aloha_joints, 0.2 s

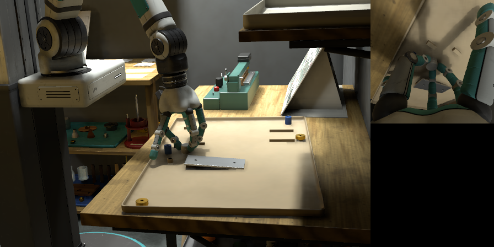R joints 26 20 128 4 25 -18, 456 -183 24, 12 -3 -99, 98 -19 12, 21, tips 0 -18 146, 107 -35 134, 11 14 146, -11 16 146, -107 -35 134. Torso joints 563. Base. Camera 762 -1355 438, -24 93 -29, 97 23 -6
[0.451, 0.357, 2.229, 0.067, 0.439, -0.321, 0.14, 0.000, -0.018, 0.146, 0.107, -0.035, 0.134, 0.011, 0.014, 0.146, -0.011, 0.016, 0.146, -0.107, -0.035, 0.134, 0.563, 0.000, 0.000, 0.000]

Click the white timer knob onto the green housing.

[0.451, 0.357, 2.228, 0.067, 0.439, -0.321, 0.04, 0.000, -0.003, 0.137, 0.101, -0.033, 0.139, 0.002, 0.003, 0.138, -0.002, 0.004, 0.138, -0.101, -0.033, 0.139, 0.563, 0.000, 0.000, 0.000]
